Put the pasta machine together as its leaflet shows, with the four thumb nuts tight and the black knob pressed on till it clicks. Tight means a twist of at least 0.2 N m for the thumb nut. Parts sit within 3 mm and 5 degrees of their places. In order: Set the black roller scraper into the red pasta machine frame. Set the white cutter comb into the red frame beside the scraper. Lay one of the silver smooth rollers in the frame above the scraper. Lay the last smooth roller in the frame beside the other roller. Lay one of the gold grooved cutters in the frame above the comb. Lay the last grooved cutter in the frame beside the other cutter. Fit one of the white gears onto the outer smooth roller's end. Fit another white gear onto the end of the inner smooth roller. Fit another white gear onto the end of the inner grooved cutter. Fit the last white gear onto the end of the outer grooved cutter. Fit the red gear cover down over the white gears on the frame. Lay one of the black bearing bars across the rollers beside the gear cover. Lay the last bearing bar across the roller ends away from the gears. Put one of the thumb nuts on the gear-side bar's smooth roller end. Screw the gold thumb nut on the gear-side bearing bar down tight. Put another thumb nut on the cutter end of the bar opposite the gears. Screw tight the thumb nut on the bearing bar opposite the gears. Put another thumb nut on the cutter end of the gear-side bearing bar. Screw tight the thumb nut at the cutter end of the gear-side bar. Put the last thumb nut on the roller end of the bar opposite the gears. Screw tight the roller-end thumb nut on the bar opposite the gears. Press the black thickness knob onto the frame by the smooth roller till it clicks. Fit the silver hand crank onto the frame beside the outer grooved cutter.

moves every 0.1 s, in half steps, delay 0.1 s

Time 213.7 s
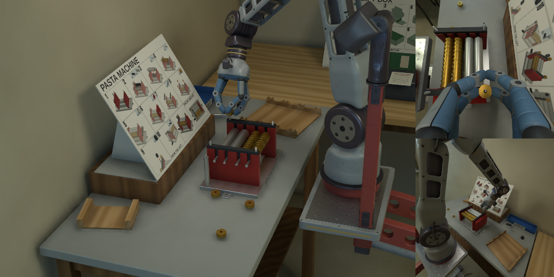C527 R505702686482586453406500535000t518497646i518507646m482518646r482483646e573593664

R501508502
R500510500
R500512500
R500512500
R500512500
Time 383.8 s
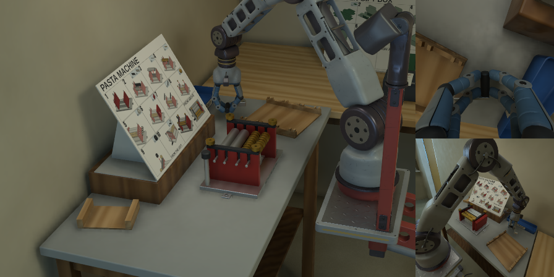C527 R504727748498600500400498504011t518487646i518514646m482514646r482487646e558610691

R497432410501506509500
R496436408501508509500
R496440405502508511500
R497444403502506511500
R496450401501506509500
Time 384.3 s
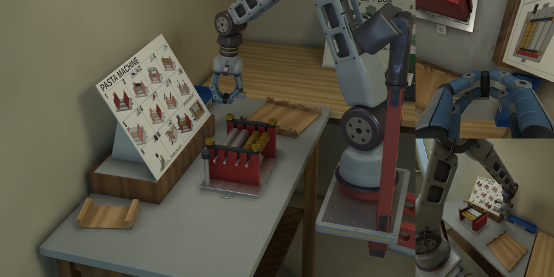C527 R503710726490599503401490510011t518487646i518514646m482514646r482487646e570598671

R494456397501506509500
R496458396501506509500
R497460394500506512500
R495464395500506512500
R495464395501506509500
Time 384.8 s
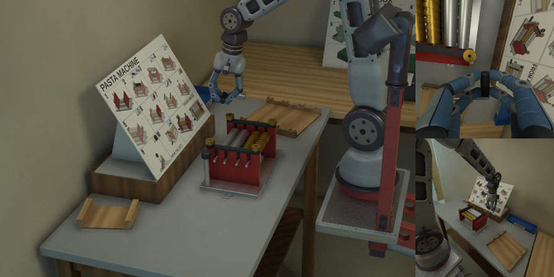C527 R502698699482598505403481515011t518487646i518514646m482514646r482487646e585592654

R495464395501506509500
R497462394499506510500
R496464392499506510500
R496468392502506511500
R495478390502508511500
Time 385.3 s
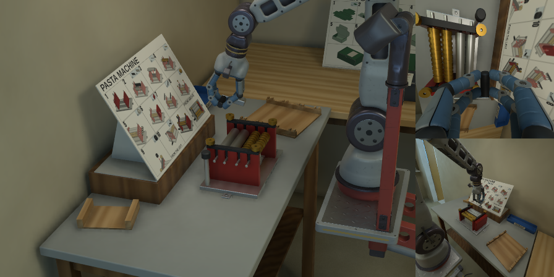C527 R501688669473596509407471521011t518487646i518514646m482514646r482487646e604590644

R495488390500508512500
R495506390499506510500
R497522391499506510500
R496542396499506510500
R496556401500506512500
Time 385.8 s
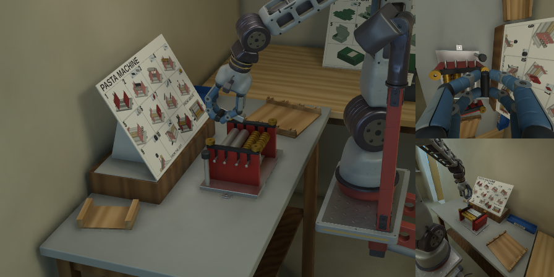C527 R500688643465593512411463526011t518487646i518514646m482514646r482487646e607591646

R496568408501506509500
R500574419501506509500
R503576452
R507574484499502503500
R508558507
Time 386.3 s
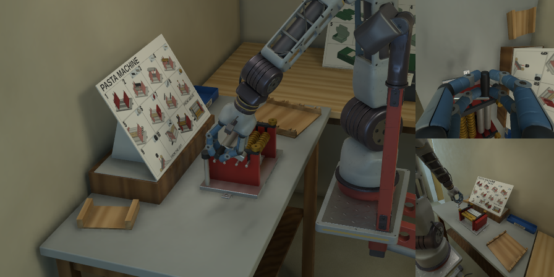C527 R499707622458589516416455530011t518487646i518514646m482514646r482487646e591591641

R507538512498500501500
R503518510
hold
hold
R500500500
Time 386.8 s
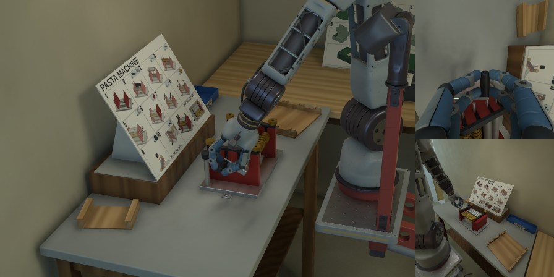C527 R500714624457589516416455531011t518487646i518514646m482514646r482487646e589591640

hold
R500502504
R499502510
R500502512502498499500
R502500511
R503498510
R504496507
